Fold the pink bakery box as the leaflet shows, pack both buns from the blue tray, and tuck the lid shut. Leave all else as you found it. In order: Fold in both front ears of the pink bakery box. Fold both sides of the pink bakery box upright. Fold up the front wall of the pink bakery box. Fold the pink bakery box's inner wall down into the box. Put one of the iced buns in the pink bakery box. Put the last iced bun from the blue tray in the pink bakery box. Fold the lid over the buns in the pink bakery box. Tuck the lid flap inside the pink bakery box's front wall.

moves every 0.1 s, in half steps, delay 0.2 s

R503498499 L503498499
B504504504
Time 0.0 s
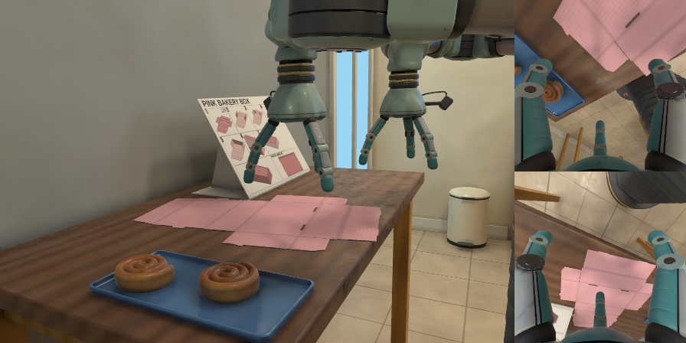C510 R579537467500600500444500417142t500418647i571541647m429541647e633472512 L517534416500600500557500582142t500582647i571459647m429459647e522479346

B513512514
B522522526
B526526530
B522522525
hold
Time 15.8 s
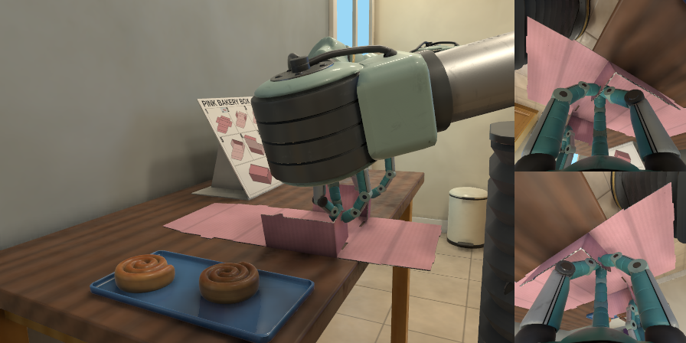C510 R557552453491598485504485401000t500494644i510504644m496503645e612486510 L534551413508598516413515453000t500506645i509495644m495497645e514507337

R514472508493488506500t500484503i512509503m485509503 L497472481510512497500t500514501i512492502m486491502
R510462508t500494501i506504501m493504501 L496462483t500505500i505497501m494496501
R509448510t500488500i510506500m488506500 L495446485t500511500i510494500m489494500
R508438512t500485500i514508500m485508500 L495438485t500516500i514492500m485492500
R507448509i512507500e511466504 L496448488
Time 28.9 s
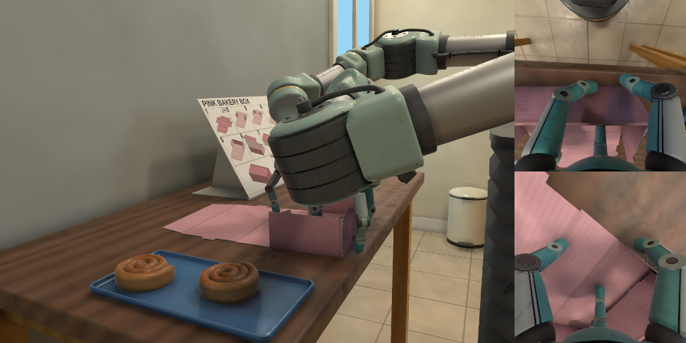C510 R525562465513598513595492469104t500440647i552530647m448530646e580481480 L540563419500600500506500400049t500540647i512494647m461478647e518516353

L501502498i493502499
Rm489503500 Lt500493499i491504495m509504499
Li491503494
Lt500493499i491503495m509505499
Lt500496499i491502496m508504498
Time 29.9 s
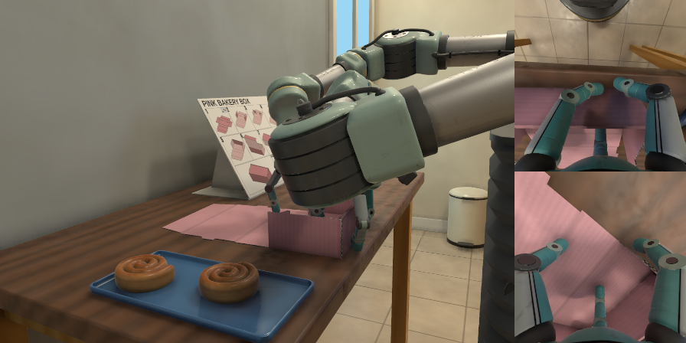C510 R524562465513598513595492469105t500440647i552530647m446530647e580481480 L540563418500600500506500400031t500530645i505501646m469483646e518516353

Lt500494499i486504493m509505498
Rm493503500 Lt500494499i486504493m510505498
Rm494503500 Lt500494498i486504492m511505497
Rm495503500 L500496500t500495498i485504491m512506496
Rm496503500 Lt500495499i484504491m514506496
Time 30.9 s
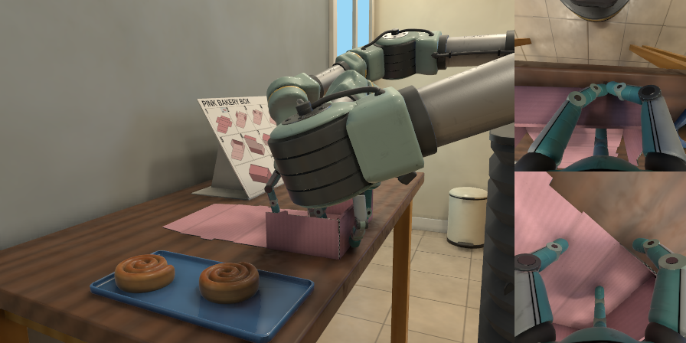C510 R524562465513598513595492469106t500440647i552530647m445530646e580481480 L540563419500600500506500400019t500518643i501506645m475488645e518516353

Rm499503501 Lt500492496i479506484m520509491
Rm499503501 Lt500491496i478506483m521510490
Rm500503501 Lt500491496i477507482m522510490
Lt500490495i476508481m523511489
Rm500503501 Lt500490495i475508480m523511488
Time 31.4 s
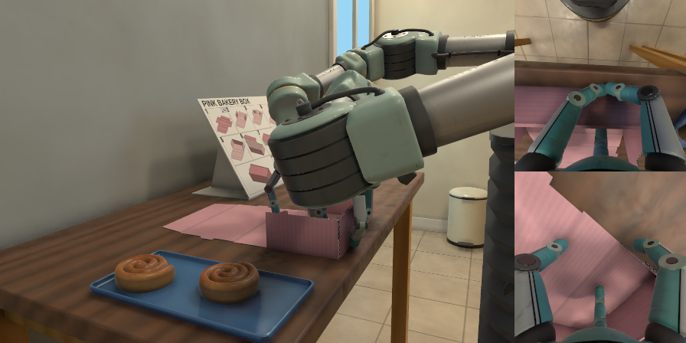C510 R524562465513598513595492469106t500440647i552530647m445530646e580481480 L540563419500600500506500400017t500517643i501506645m476489645e518516353

Rm501503501 Lt500489495i474509479m524511488
Lt500488494i474509478m523511487
Lt500487494i474510477m523511487
Rm502503501 Lt500487493i474511476m522510487
Lt500486493i474511476
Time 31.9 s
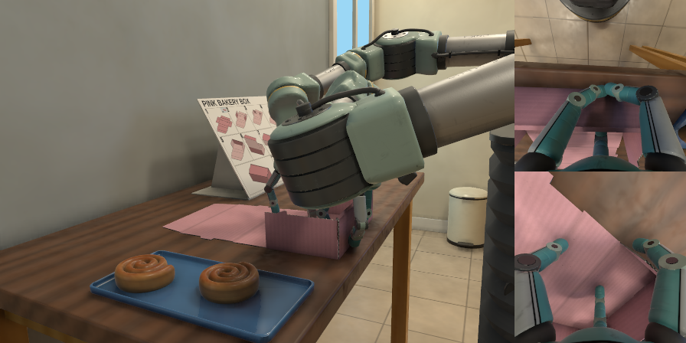C510 R524562465513598513595492469105t500440647i552530647m446530647e580481480 L540563418500600500506500400008t500515642i498505644m485493642e518516353

Lt500486492i474512475m519510488
Lt500485492i473512474m520510487
Rm502502500 Lt500484491i472513473m521511486
Li471513471m522511485
Rm503502501 Lt500483490i471513470m523512484
Li471514470
hold
Lt500483490
hold
Rm503502501
hold
hold
Rm504502501
hold
Rm504502502
hold
hold
hold
hold
hold
Rm504502501
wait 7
Rm504502500
hold
hold
hold
hold
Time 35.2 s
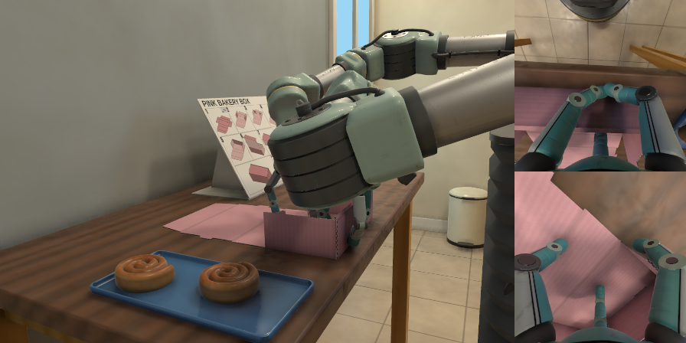C510 R524562464513598513595492469104t500440647i552530647m447530646e580482480 L540563418500600500506500400007t500514642i498505644m486493642e518516353

hold
Rm504502502
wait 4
Rm505502501
hold
hold
L499494497500502500500t500487493i477510478m519510488
L493492495500504500500t500498499i498498494m507503497
L491490494t500510503i520485502m494495503
L493488497t500513504i525483502m490494504
L498468499i525482503m488494505
Rm504502502 L502444501i515489501m493497502
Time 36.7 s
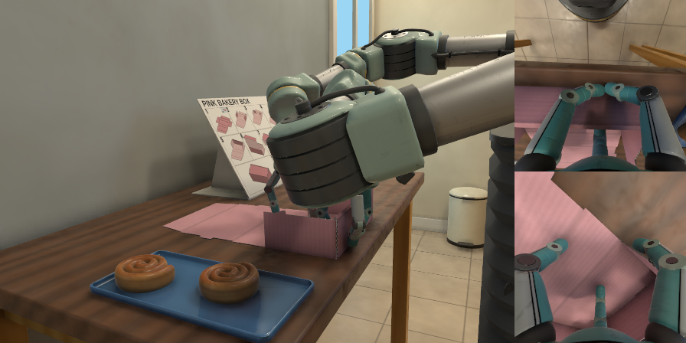C510 R524562464513598513595492469104t500440647i552530647m448530646e580482480 L539563418500600500505500400014t500519644i508498644m484490644e518516352

Ri500501500 L504414506i505497501m498499501
L506396513i499501500
Rm503502501 L500410522
L493440529i498501500
Ri499500500 L490478526
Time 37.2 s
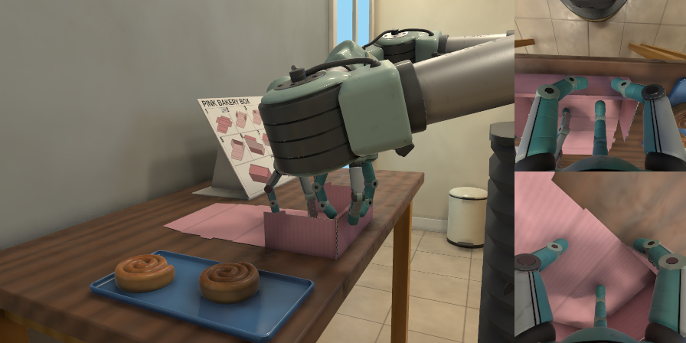C510 R524562464513598513595492469104t500440647i553530647m448530647e580481480 L539548419500600500504500400040t500527646i525486646m476486647e515505355

R507510503 L491506518
R508506501 L495518507
R508498497504494500500m503501501 L499520502
R509480499 L501506498
R513456505i500499500 L500494494t500502500i502499500m499499499
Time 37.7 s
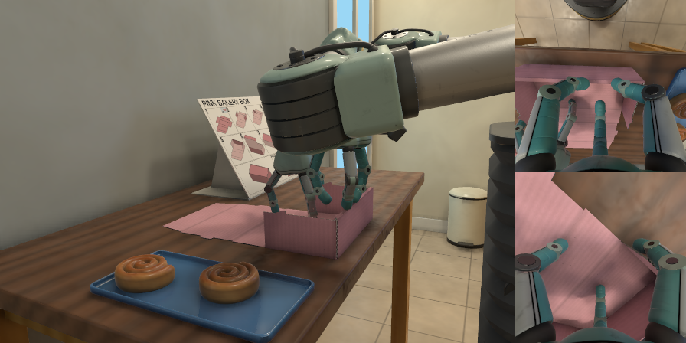C510 R524562464513598513595492469104t500440647i552531646m448530647e580481480 L537547422501600500504500400039t500527646i524486646m476486647e516503358

R512422513m500501500 L493468480499500502500t500503501i503498501m498499500
R513394516m498499499 L484438466i504498501m498499500
R512386513 L482432463t500502500i502499500
R509396510m498499499 L490452472
R507426505
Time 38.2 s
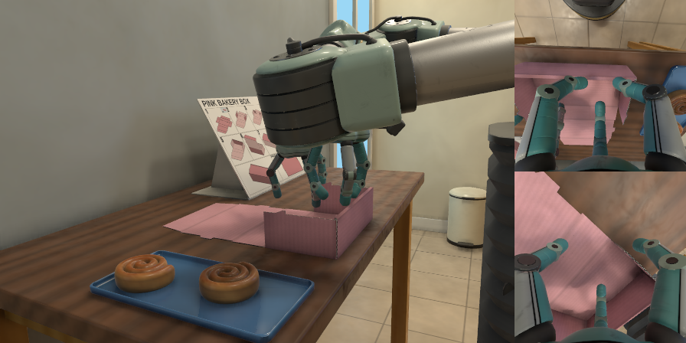C510 R526551466512598515595492471103t500440647i552530646m450531647e582474481 L535542420500600500505500400044t500530647i526485647m475485647e515501356

R503458503501500498500
Lt500499500
hold
hold
hold
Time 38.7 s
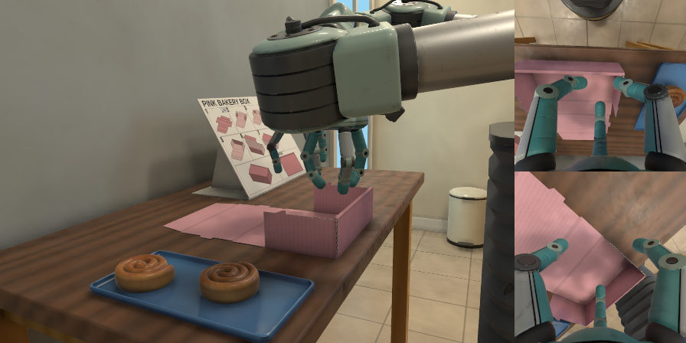C510 R527539467513598515595492471104t500440647i552530646m448530647e584465482 L534538417500600500504500400044t500530647i527485646m474485647e514497353

hold
R533490520482520508500t500502500i498499500m501499500 L487494489500516500500
R562484540462542515500t500509500i492496500m508495500 L471492476500536500500
R588478561444560521500t500512500i489494500m510494500 L455492463500564500500
R597476569439568523500i489494500m510494500 L448494458500586500500t500504500i503498500m496498500
R598478567437568522500i489494500m510494500 L444492452500600500500
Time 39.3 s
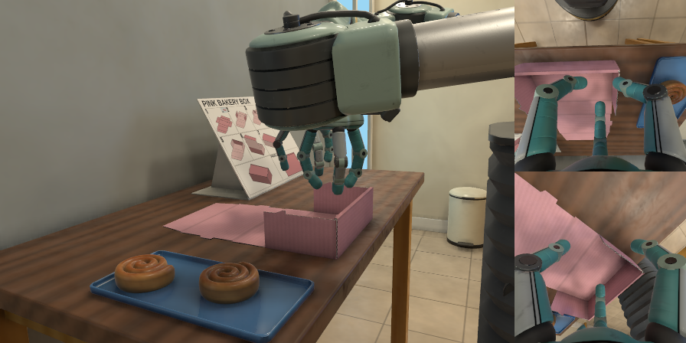C510 R533538471508600499590492457089t500448647i546526646m454527647e595467495 L530537414500600500489500401044t500530647i527485646m474485647e513495349

R600478563437570522500t500503499i490494500m510494500 L437492447500606500500t500504500
R602480562437568522500t500508500i490494500m510494500 L434488444500606500500t500509500i508495500m492495500
R601482560440566521500t500512500i495497500m509495500 L430488442500608500500t500504500i503498500m497498500
R577486545457548517500t500512500i496498500m504498500 L429486440500608500500t500510500i509495500m491495500
Rt500505500i496498500m504498500 L428486437502608501500t500503500i503498500m497498500
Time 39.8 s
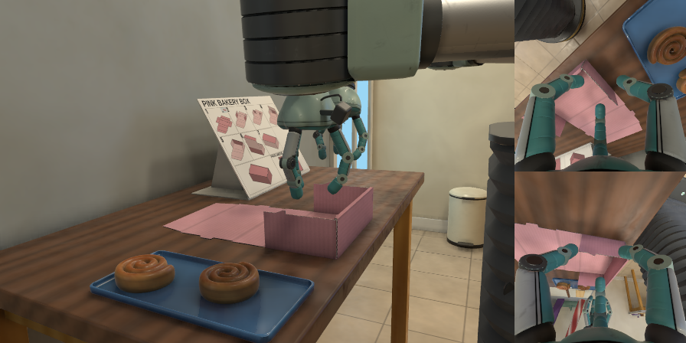C510 R550534482485592463566481428063t500457647i532519647m467519647e624477515 L519536405500600500433500426059t500538647i532481647m468481647e511488338

Ri498499500m502499500 L426488436502608501500t500510500i509495500m490495500
R501496498t500507498i491494497m510494497 L424490436500608500500t500503500i503498500m497498500
Rt500503500i499499500m501500500 L427494439500608500500t500510500i509495500m491495500
Rt500507498i492496498m507496498 L433496441500608500500t500516500i514492500m486492500
Rt500498501i503502502m496502502 L440502446500608500500t500518500i516491500m484491500
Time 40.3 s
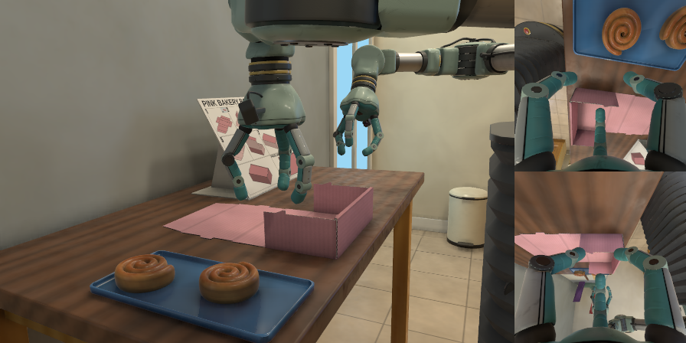C510 R557533486473584453555474421043t500468646i526515645m475514645e643484521 L505534394500600500400500491077t500547647i540477647m460477647e512481325

Ri503502501m496502501 L447508449500606500500
Rt500497501 L456516459501592503500m495497499
L462526466501572503500t500501500
L471530476499546502500
L478532480
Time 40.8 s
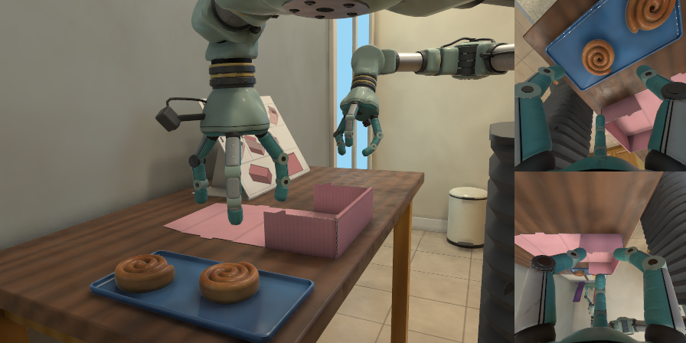C510 R557533486473584453555473421048t500468647i527516647m472516647e643484521 L493536384501600500418500557115t500566647i557467647m443468647e514476317

L488522487500508500500
hold
hold
hold
L503498499
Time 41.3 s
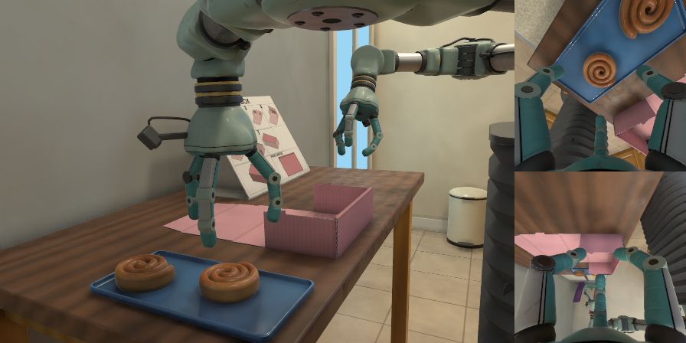C510 R557533486473584453555473421049t500468647i528516647m472516647e643484521 L489541381500600500427500569115t500566647i557467647m443467647e514479315

hold
L500516500t500497500i498501500m502501500
L500548500t500492500i492505501m508505501
L500576500t500498500i498501500m502501500
L500590500t500494500i492504501m508504501
L500584500t500502500i501499500m499499500
L500572500t500498500i495503500m505503500
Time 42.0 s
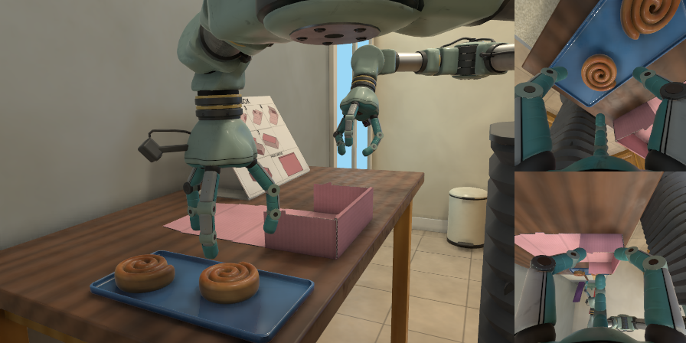C510 R557533486473584453555474421049t500468647i528516647m472516647e643484521 L489547381500600500427500568105t500560647i552470647m448470647e514482315

L503554499t500503499i503498499m497498499
L503534497m497498499
L503518497t500502500
Li502499500m498499500
hold
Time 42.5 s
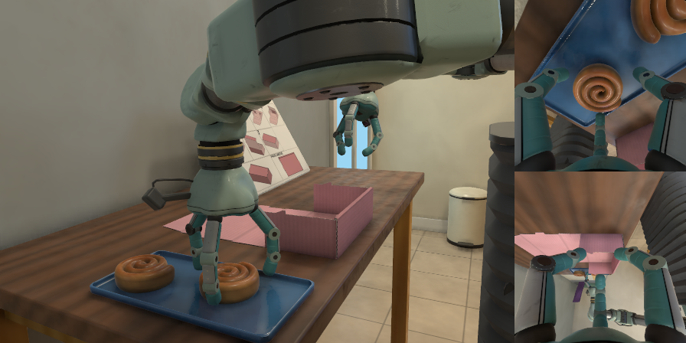C510 R557533486473584453555473421049t500468647i528516647m472516647e643484521 L489561381500600500427500569104t500561646i551470647m448470647e514490316

hold
Lt500493500i496503500m504503500
hold
Lt500495500m504503500
Lt500499500i496502500m505502500
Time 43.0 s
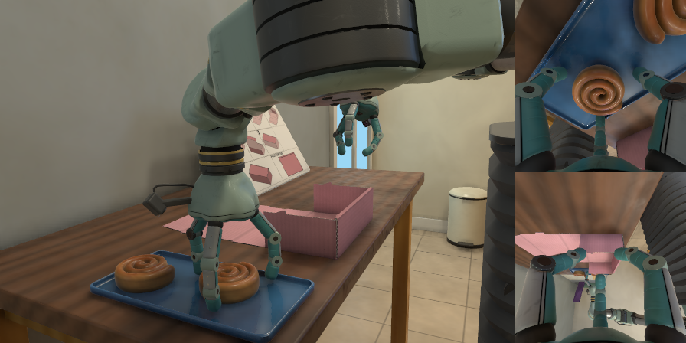C510 R557533486473584453555474421049t500468647i528516647m472516647e643484521 L489562381500600500427500569102t500558647i552470647m448470647e514490316

Li496502500m505502500
Lt500499500i496502500m505502500
Lt500497500i496502500m504503500
Lt500497500i496502500m504503500
Lt500497500i500501500m504503500
Lt500498500i496502500
Lt500493500i489506499m511506499
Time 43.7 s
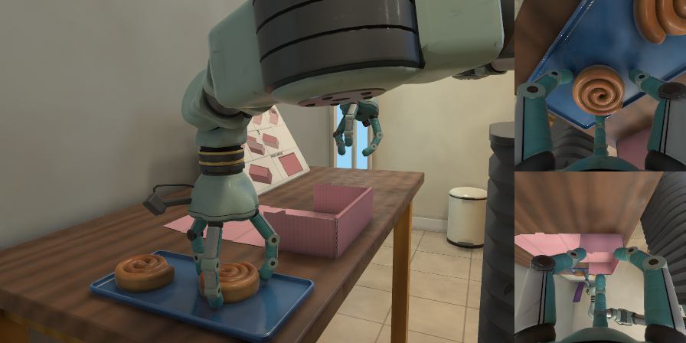C510 R557533486473584453555474421049t500468647i528516647m472516647e643484521 L489562381500600500427500569089t500554647i546474647m456475647e514490316

Lt500487499i482510497m517510497
Lt500486499i482510497m518510497
hold
hold
Lt500488499
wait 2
L503496499
L503494499
L502488501
L501480498i483510497m515506497
L500464500
L500442500
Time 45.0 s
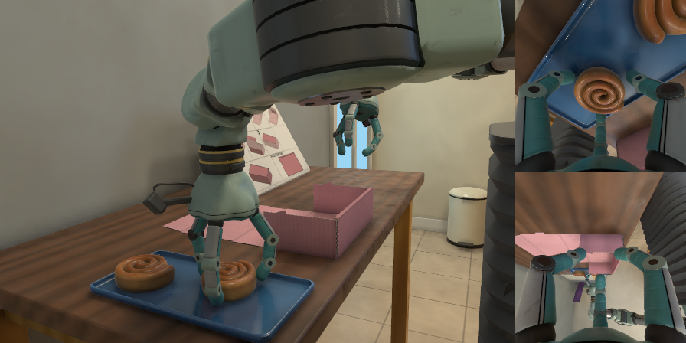C510 R557533486473584453555473421049t500468647i528516647m472516647e643484521 L489562381500600500427500568081t500550647i543475646m460478646e514490316

L502418501
L504396500
L505386498i486509498
L503386497
L501408498i490507498m510507498
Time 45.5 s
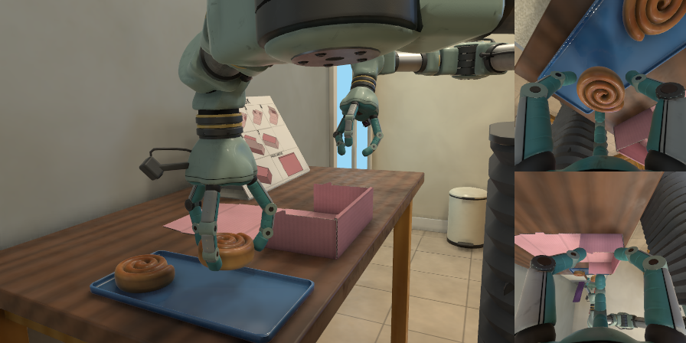C510 R557533486473584453555473421049t500468647i528516647m472516647e643484521 L489548381500600500427500569078t500550647i541477646m462477646e514484315

L501442498
Lm508508498
L503490499
hold
hold
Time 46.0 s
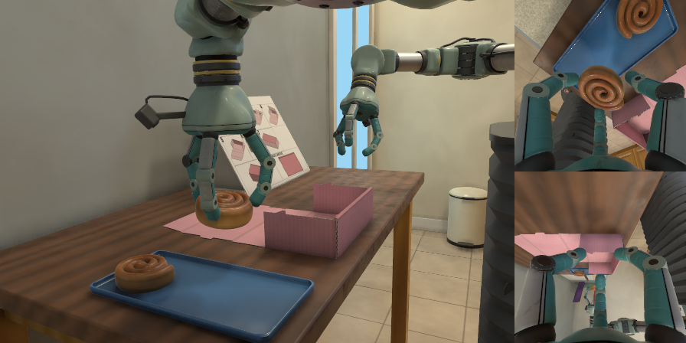C510 R557533486473584453555474421049t500468647i528516647m472516647e643484521 L489535381500600500427500569074t500549647i538478646m464478646e515475315

Lt500490499i492507499
hold
L501496498
Li492508498m508508498
hold
hold
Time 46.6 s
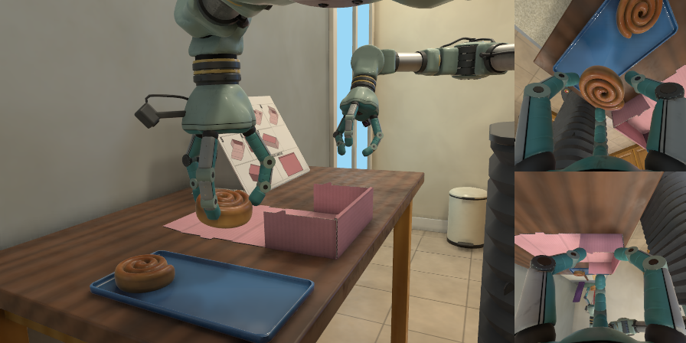C510 R557533486473584453555473421049t500468647i528516647m472516647e643484521 L489534381500600500427500569073t500549647i537479646m464479646e515475315

L524498531
L549500567
L579502609
L597502631i493507498m507508498
L603502646
L603500653
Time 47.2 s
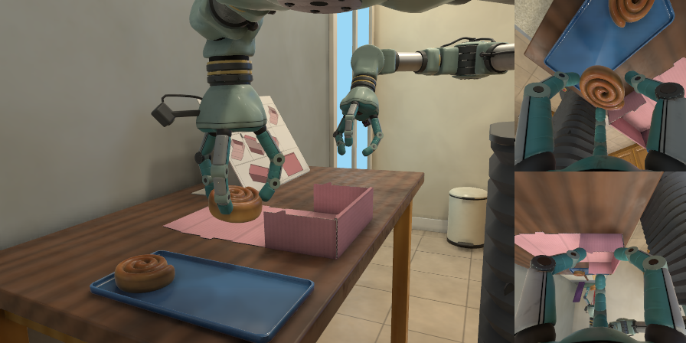C510 R557533486473584453555474421049t500468647i528516647m472516647e643484521 L494535389500600500427500568072t500549647i537480646m464480646e513475321

L602500655
L602502655500498500500
L603504653e526520663
L600504649e537518661
L594506636
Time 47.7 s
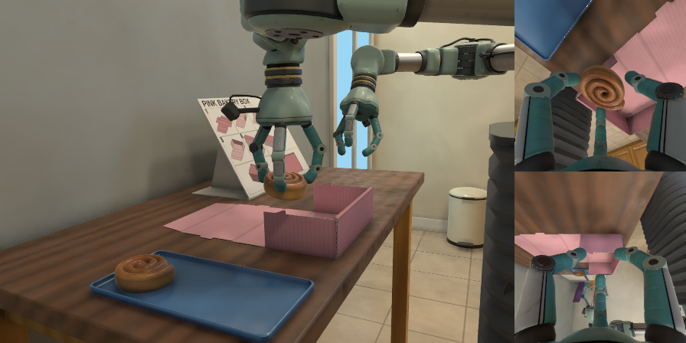C510 R557533486473584453555473421049t500468647i528516647m472516647e643484521 L514535419500600499427500568072t500549647i537480646m464481646e513476348

L585514622i494508499m506508499
L573526598
L558538577
L538534545
hold
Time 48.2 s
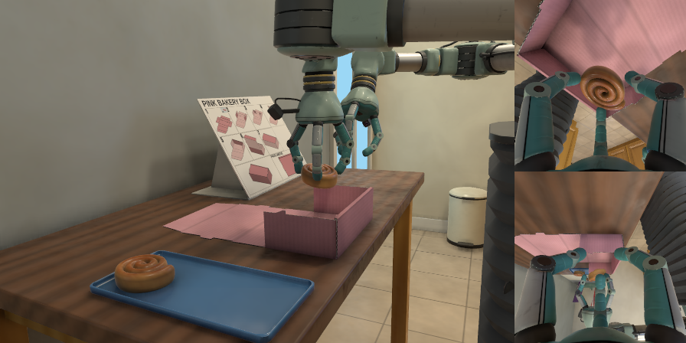C510 R557533486473584453555473421049t500468647i528516647m472516647e643483521 L532538446500600499427501568072t500549647i537481646m464481646e521479377

L507506505
hold
hold
hold
L500530496
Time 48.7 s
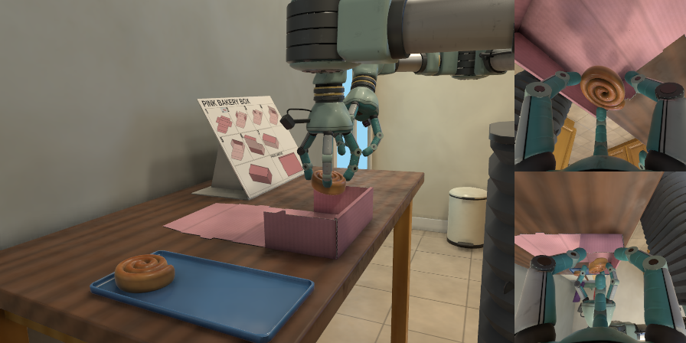C510 R557533486473584453555473421049t500468647i528516647m472516647e643483521 L537543452500600499427500568072t500549647i537481646m464481646e524482383

L498564495
L498588495502498501500
L499588497
L501576498
L501562498t500492499i496504499m505506498
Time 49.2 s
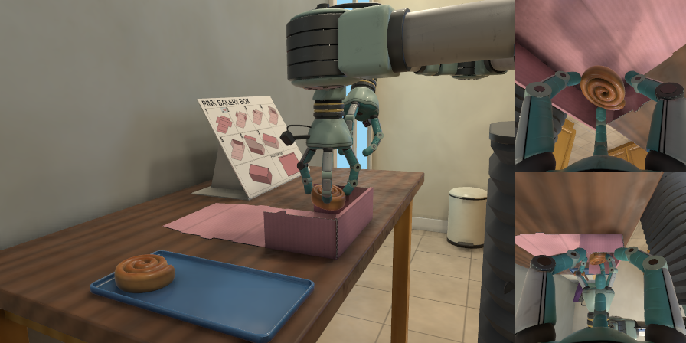C510 R557533486473584453555473421049t500468647i528516647m472516647e643484521 L537552452500600500426500568072t500549647i537481646m464481646e524487383

L501540498t500497500i499501500m502502500
Lt500501500i500499500m499499500
Lt500501500i501499500m499499500
Lt500502500i501499500m499500500
Lt500502500i502499500m499500500
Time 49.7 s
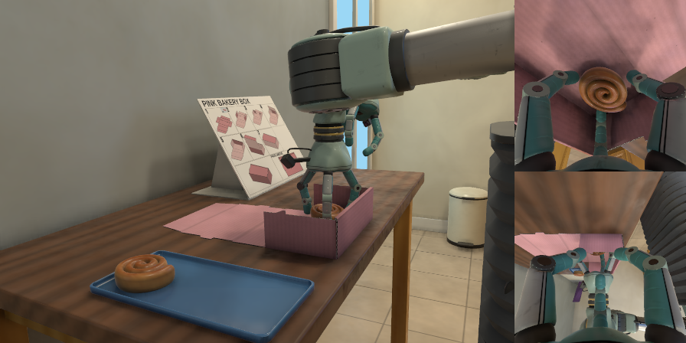C510 R557533486473584453555474421049t500468647i528516647m472516647e643483521 L537562452500600500426500567079t500552647i540480646m460479646e525495383

L501500496t500510500i512492500m489493500
Lt500513499i515489500m485490500
Lt500510499i510492500m488491500
Lt500500499i503497500m496497500
Lt500495500i499500500m501500500
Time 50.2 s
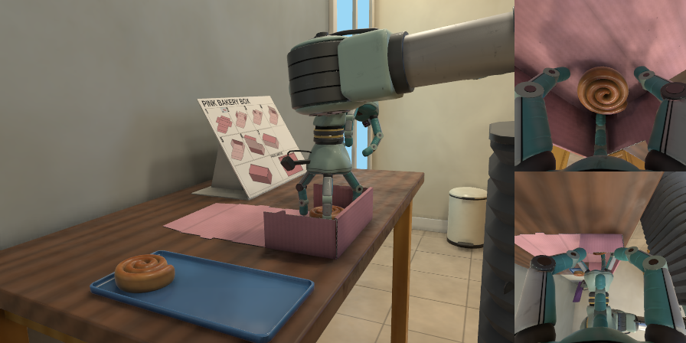C510 R557533486473584453555473421049t500468647i528516647m472516647e643484521 L537563452500600500426500567107t500564646i553471647m448471647e525496383

Lm502501500
hold
hold
Li499500500
hold
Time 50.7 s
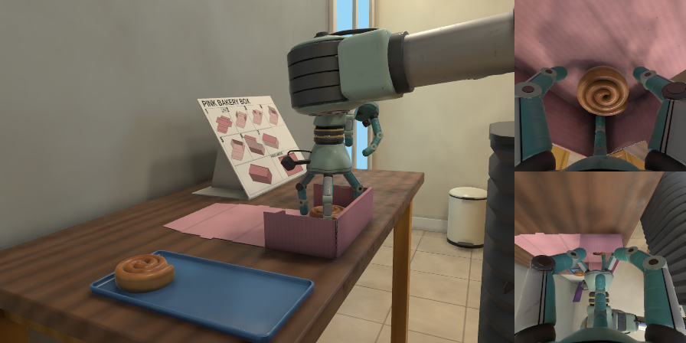C510 R557533486473584453555473421049t500468647i528516647m472516647e643483521 L537563452500600500426500567106t500561646i553470647m447470646e524496383

hold
hold
L500498496
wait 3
L501496498
L501490498
L501460496
L500422494
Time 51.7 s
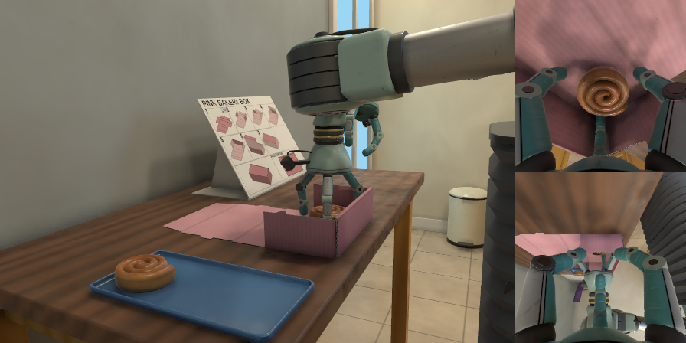C510 R557533486473584453555473421049t500468647i528516647m472516647e643484521 L536563452500600500426500567106t500561646i553469647m447470646e524496383

L493382486
L480364475500498500500
L446378451500482500500e476426452
L414406425501466498500t500501500i501499500m499499500e466450424
L384444402499450497500e460476405
